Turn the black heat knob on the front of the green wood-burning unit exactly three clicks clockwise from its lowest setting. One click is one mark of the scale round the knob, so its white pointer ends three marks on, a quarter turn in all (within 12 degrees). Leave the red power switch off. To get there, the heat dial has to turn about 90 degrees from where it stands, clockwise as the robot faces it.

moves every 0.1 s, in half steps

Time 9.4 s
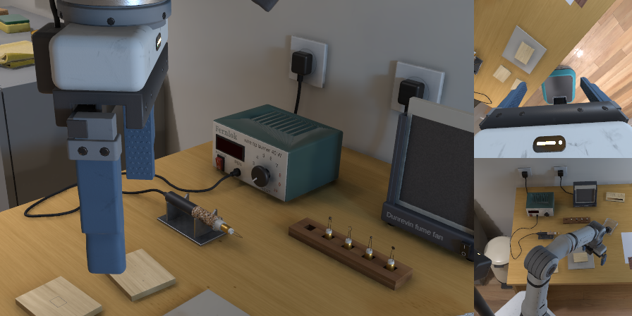C524 R481550338499600500499500400110e401445333

hold
R501500508500498498500
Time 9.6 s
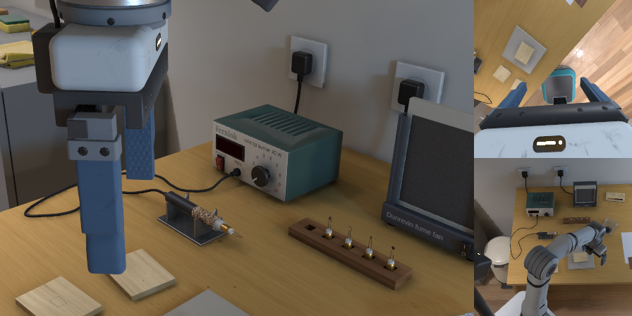C524 R481550338499600500499500400110e401445333

R505504522498496496491
R508508547493492493500
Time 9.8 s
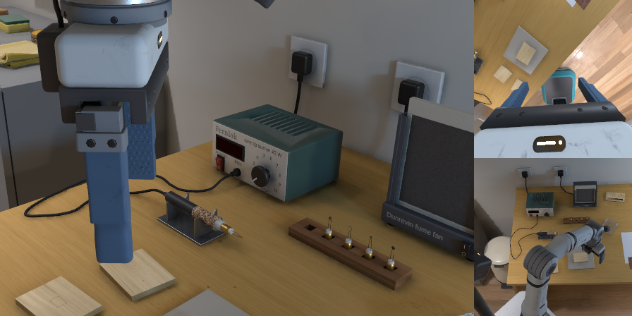C524 R481550341501600499500499400101e401445334

R513514575491486489494
R514520593490482487500
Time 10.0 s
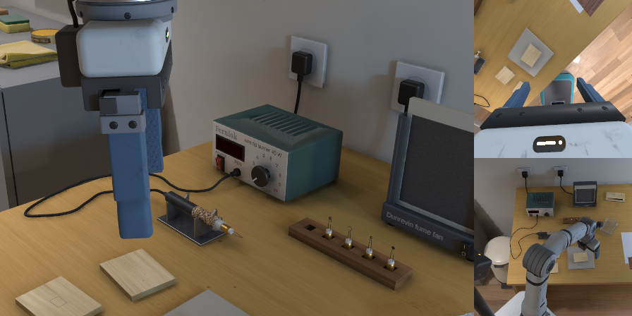C524 R483552350506600495506495400096e401445336

R515524601490482487494
R515524603490484487500
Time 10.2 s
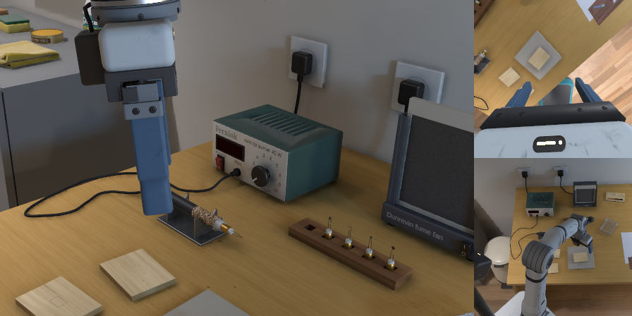C524 R484554361511599491512490401090e403446340

R513524603490484487495
R513526601490482487500
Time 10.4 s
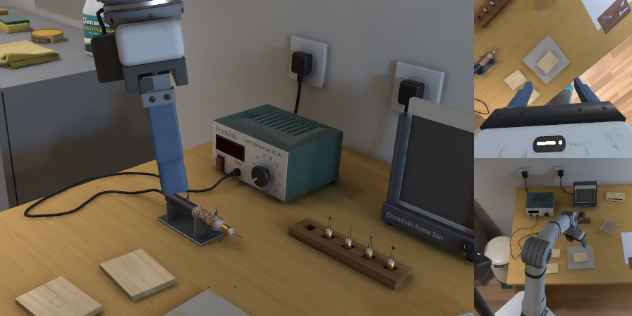C524 R486557371516598488517485403085e406447344

R511528601492482487494
R513530601492484487500
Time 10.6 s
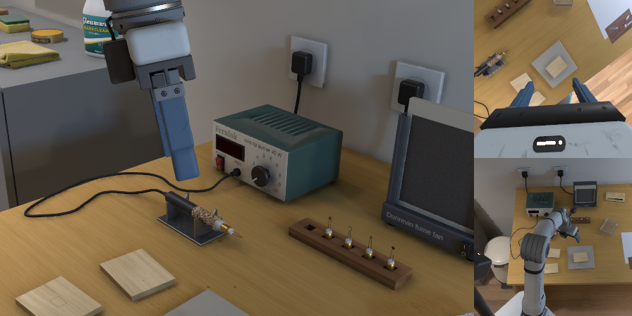C524 R487560382521597486523481404079e408449350

R511530601492484487494
R513532601490484487500
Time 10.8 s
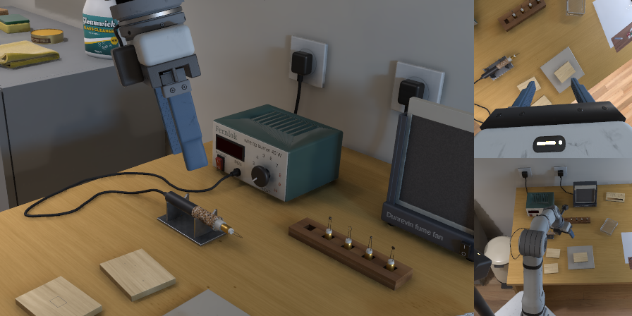C524 R488563393527595484527477407073e411452356

R513532601490484487495
R513534601491484489500
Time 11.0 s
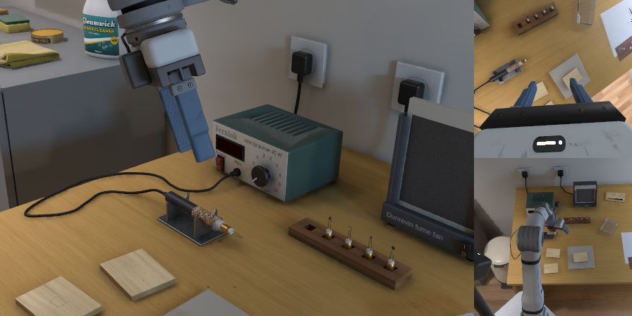C524 R490567404532593482532472409068e414455364

R510534599492482487493
R512534599490482487500
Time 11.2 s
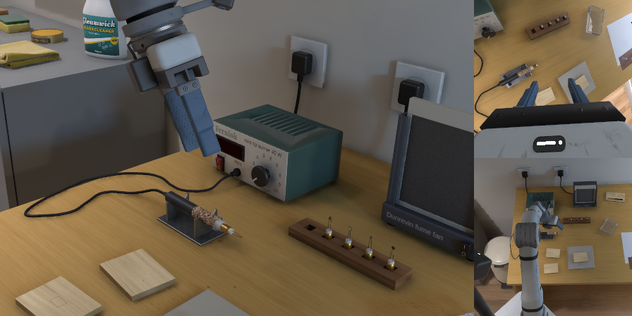C524 R491571414537591481536467413061e416459371

R512536599490482487494
R516538599490482485500
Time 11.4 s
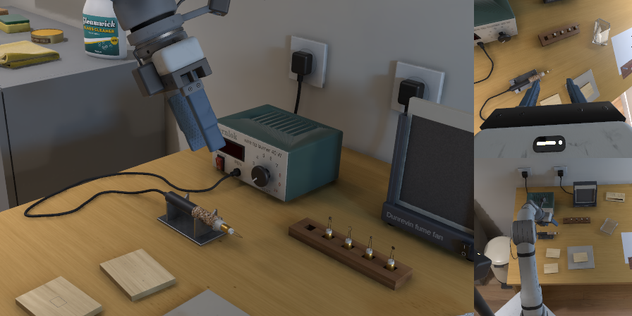C524 R492575425543588480540462417055e418465379

R516538597490480485494
R518540597488478483500
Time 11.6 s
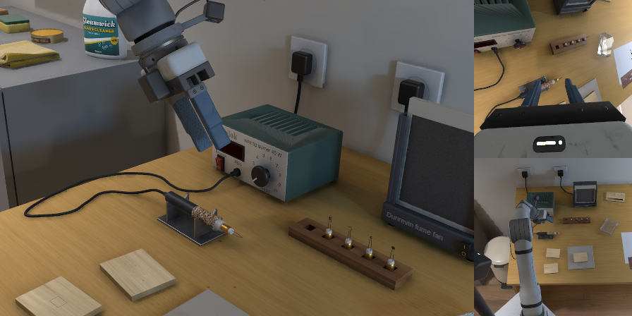C524 R494579435549585480543456421049e420471386

R522544594486478482500
R525544588485476480500
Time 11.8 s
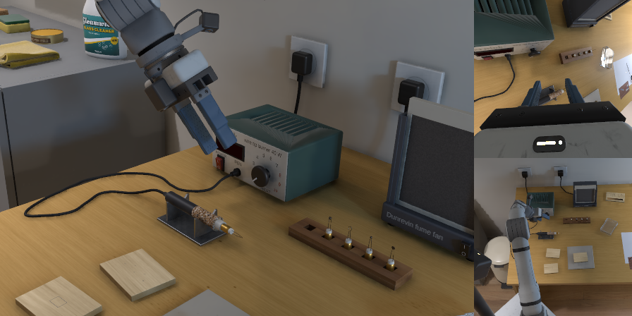C524 R496583445556580479546449428049e421478394

R528542577485474480500
R529538557486474482500
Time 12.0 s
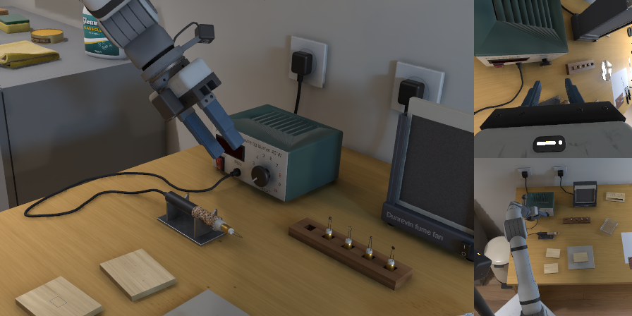C524 R499588453564575481549442435049e422486401

R529532537488476483500
R522522517490482485500
